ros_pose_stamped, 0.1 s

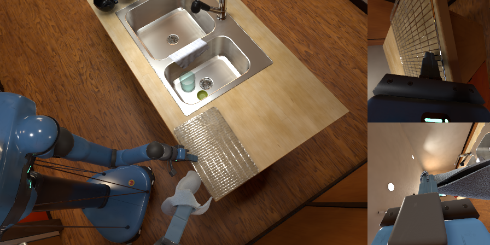R 616 108 1555, 20 98 4, 1 4 -100, 3. L 571 316 953, 74 12 -66, -66 -10 -75, 0. Camera 651 130 2061, -15 30 -94, 97 22 -8
right_pose: {position: {x: 0.6157, y: 0.1080, z: 1.5554}, orientation: {x: -0.691, y: 0.069, z: -0.071, w: 0.716}}
right_gripper: {position: 0.0033}
left_pose: {position: {x: 0.5711, y: 0.3160, z: 0.9528}, orientation: {x: -0.694, y: 0.592, z: -0.266, w: 0.311}}
left_gripper: {position: 0.0000}

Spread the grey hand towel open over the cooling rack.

right_pose: {position: {x: 0.6164, y: 0.1081, z: 1.5553}, orientation: {x: -0.691, y: 0.070, z: -0.070, w: 0.716}}
right_gripper: {position: 0.0004}
left_pose: {position: {x: 0.5709, y: 0.3153, z: 0.9496}, orientation: {x: -0.695, y: 0.594, z: -0.265, w: 0.307}}
left_gripper: {position: 0.0005}
